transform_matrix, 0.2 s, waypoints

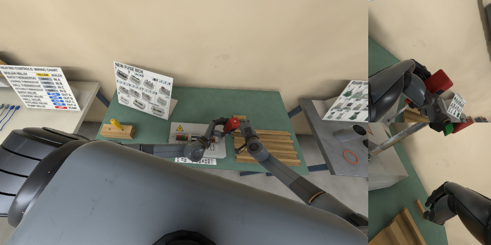R 530 -231 923, 54 -15 -83, 76 51 40, 10, tips 17 33 124, 25 60 124, 6 60 125, -13 40 67. L 424 -119 1077, 40 -92 0, -92 -40 -1, 36, tips 20 -18 124, 26 -70 125, 6 -70 125, -15 -69 121. Base. Head 17 63. Camera 110 19 1627, 44 13 -89, 29 -96 0
right matrix: -0.362 0.758 0.543 0.530 0.846 0.512 -0.149 -0.231 -0.391 0.405 -0.827 0.923; gripper: 0.010; thumb: 0.017 0.033 0.124; index: 0.025 0.060 0.124; middle: 0.006 0.060 0.125; ring: -0.013 0.040 0.067
left matrix: -0.005 -0.916 0.401 0.424 -0.002 -0.401 -0.916 -0.119 1.000 -0.005 0.000 1.077; gripper: 0.036; thumb: 0.020 -0.018 0.124; index: 0.026 -0.070 0.125; middle: 0.006 -0.070 0.125; ring: -0.015 -0.069 0.121
base: 0.000 0.000 0.000
head: 0.298 1.098

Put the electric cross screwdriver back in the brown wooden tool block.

right matrix: -0.363 0.758 0.542 0.530 0.846 0.512 -0.149 -0.231 -0.391 0.405 -0.827 0.923; index: 0.024 0.061 0.124; ring: -0.013 0.040 0.066
left matrix: 0.000 -0.918 0.397 0.423 -0.004 -0.397 -0.918 -0.119 1.000 -0.001 -0.004 1.074; gripper: 0.021; thumb: 0.022 -0.058 0.110; index: 0.024 -0.047 0.117; middle: 0.006 -0.059 0.121; ring: -0.015 -0.064 0.120
